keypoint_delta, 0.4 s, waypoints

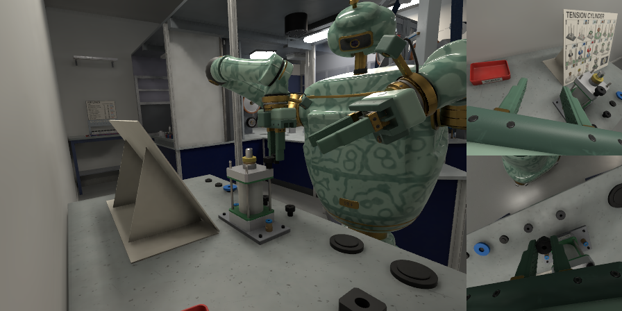R 108 121 643, -1 100 -1, 41 -1 -91, 22. L 136 54 385, -90 43 9, 10 0 99, 56. Base. Camera 1125, -1 18 98, 100 5 0

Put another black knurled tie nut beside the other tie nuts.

R501600500511500482489500520 L500500500 B500500500
